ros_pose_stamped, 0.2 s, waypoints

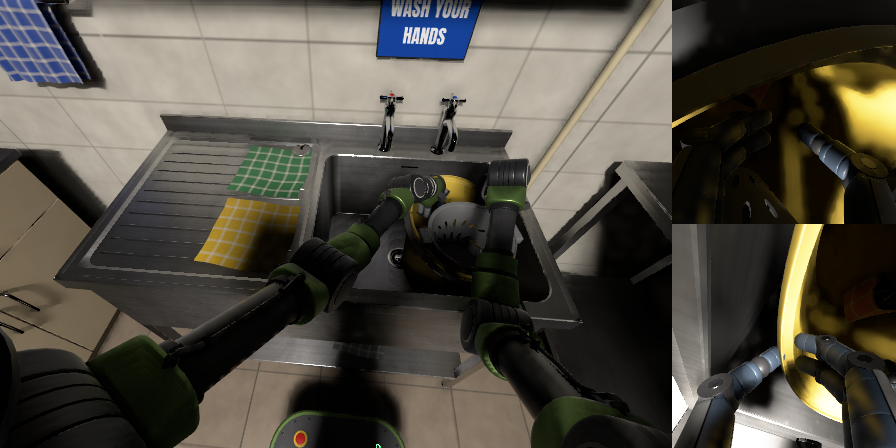R 765 -405 878, 40 -1 -91, -47 86 -22, 8, tips 0 -8 145, 12 18 146, -12 17 146. L 746 -254 827, 24 -37 -90, 63 -64 43, 23, tips 0 21 146, 12 -20 146, -12 -20 147. Camera 111 4 1513, 62 6 -78, 9 -100 0
right_pose: {position: {x: 0.7649, y: -0.4045, z: 0.8785}, orientation: {x: -0.259, y: 0.943, z: -0.060, w: 0.198}}
right_gripper: {position: 0.0081}
right_thumb: {thumb_x: 0.0000, thumb_y: -0.0076, thumb_z: 0.1448}
right_index: {index_x: 0.0115, index_y: 0.0181, index_z: 0.1464}
right_middle: {middle_x: -0.0115, middle_y: 0.0171, middle_z: 0.1458}
left_pose: {position: {x: 0.7460, y: -0.2538, z: 0.8275}, orientation: {x: 0.905, y: 0.361, z: 0.045, w: 0.220}}
left_gripper: {position: 0.0234}
left_thumb: {thumb_x: 0.0000, thumb_y: 0.0209, thumb_z: 0.1456}
left_index: {index_x: 0.0115, index_y: -0.0196, index_z: 0.1463}
left_middle: {middle_x: -0.0115, middle_y: -0.0197, middle_z: 0.1466}

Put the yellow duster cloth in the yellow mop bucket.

right_pose: {position: {x: 0.7649, y: -0.4047, z: 0.8788}, orientation: {x: -0.260, y: 0.943, z: -0.062, w: 0.198}}
right_gripper: {position: 0.0000}
right_thumb: {thumb_x: 0.0000, thumb_y: 0.0054, thumb_z: 0.1387}
right_index: {index_x: 0.0115, index_y: 0.0070, index_z: 0.1430}
right_middle: {middle_x: -0.0115, middle_y: 0.0072, middle_z: 0.1427}
left_gripper: {position: 0.0297}
left_thumb: {thumb_x: 0.0000, thumb_y: 0.0269, thumb_z: 0.1456}
left_index: {index_x: 0.0115, index_y: -0.0256, index_z: 0.1463}
left_middle: {middle_x: -0.0115, middle_y: -0.0257, middle_z: 0.1466}
